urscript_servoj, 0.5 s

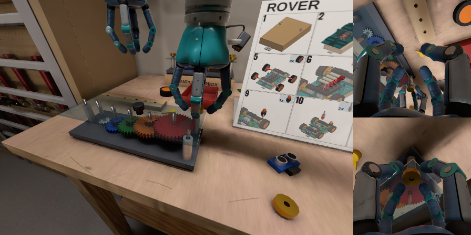R joints 90 6 -71 80 84 -92 -100, 371 98 83, -1 -1 -100, -98 -20 1, 35, tips 0 -24 124, 24 0 124, 0 24 124, -24 0 123. L joints 78 71 -61 112 -81 96 89, 426 284 173, 0 0 -100, 86 50 0, 36, tips 0 25 123, 24 0 123, 0 -25 123, -25 0 123. Torso joints 407. Base. Head 26 33. Camera 157 39 198, 75 37 -55, 44 -90 0
servoj([1.5665, 0.0999, -1.2401, 1.4019, 1.4746, -1.6032, -1.7522]) # right
rq_move(184) # right
set_thumb([0.000, -0.024, 0.124]) # right
set_index([0.024, 0.000, 0.124]) # right
set_middle([0.000, 0.024, 0.124]) # right
set_ring([-0.024, 0.000, 0.123]) # right
servoj([1.3694, 1.2430, -1.0559, 1.9557, -1.4162, 1.6692, 1.5514]) # left
rq_move(182) # left
set_thumb([0.000, 0.025, 0.123]) # left
set_index([0.024, 0.000, 0.123]) # left
set_middle([0.000, -0.025, 0.123]) # left
set_ring([-0.025, 0.000, 0.123]) # left
set_torso([0.407])
set_base([0.000, 0.000, 0.0000])
set_head([0.4544, 0.5769])

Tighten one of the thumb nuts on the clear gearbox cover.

servoj([1.5662, 0.1003, -1.2397, 1.4023, 1.4747, -1.6030, -1.7484]) # right
rq_move(221) # right
set_thumb([0.000, -0.014, 0.123]) # right
set_index([0.014, 0.000, 0.123]) # right
set_middle([0.000, 0.014, 0.123]) # right
set_ring([-0.015, 0.000, 0.123]) # right
set_index([0.025, 0.000, 0.123]) # left
set_ring([-0.024, 0.000, 0.123]) # left
set_base([0.000, 0.000, -0.0004])
